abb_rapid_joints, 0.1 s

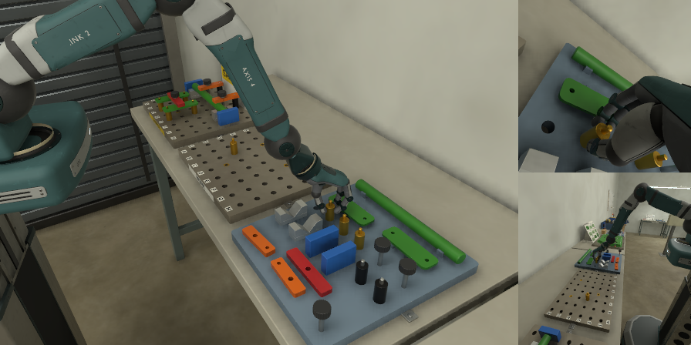R joints 1 60 97 -14 0, 657 10 912, 0 0 -100, 100 -1 0, 14, tips 15 33 124, 24 62 126, 6 62 124. Torso joints 814. Base. Camera 370 -730 1529, 14 83 -54, 98 -20 -6
MoveAbsJ [0.5,60.2,97.3,-14.5,0.1], vmax, fine, tool0;
g_MoveTo 13.8;
Set_thumb [14.9,33.1,124.0];
Set_index [24.5,61.8,125.5];
Set_middle [6.2,62.1,124.4];
Set_torso [813.5];
Set_base [0.0,0.0,0.0];

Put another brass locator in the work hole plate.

MoveAbsJ [0.6,59.1,97.9,-13.9,0.1], vmax, fine, tool0;
g_MoveTo 0.0;
Set_thumb [16.9,47.1,119.4];
Set_index [22.6,52.0,122.5];
Set_middle [6.1,56.3,122.0];
